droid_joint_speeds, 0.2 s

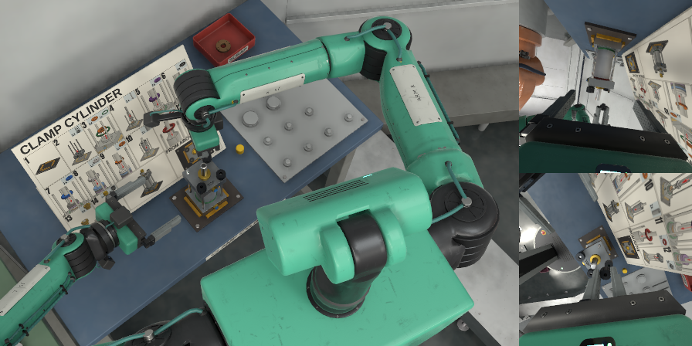R joints 79 19 -86 104 -100 93 1, 506 9 210, 0 0 -100, 99 -10 0, 19. L joints 44 64 -84 114 -5 21 55, 464 134 137, 26 -94 -21, 96 26 0, 110. Torso joints 763. Base. Camera -90 230 1436, 36 -22 -91, -46 -89 4

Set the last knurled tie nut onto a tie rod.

[0.04, -0.23, -0.05, -0.14, 0.02, -0.01, -0.60, 0.90, 0.00, 0.00, 0.00, 0.00, 0.00, 0.00, 0.00, 0.00, 0.000, 0.000, 0.000, 0.00]
